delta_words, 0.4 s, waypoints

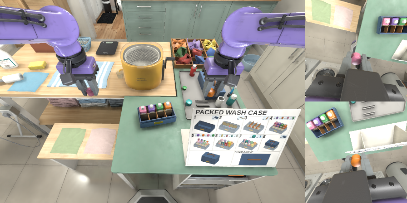R 202 355 322, 0 100 0, 100 0 -1, 26. L -216 355 326, 0 100 0, 100 0 2, 26. Base. Head 0 52. Camera 706, 0 79 62, 100 0 0

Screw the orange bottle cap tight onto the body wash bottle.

R right 1 close 26 L right 56 down 28 away 35 ccw 28 close 26 B500500500 E500500
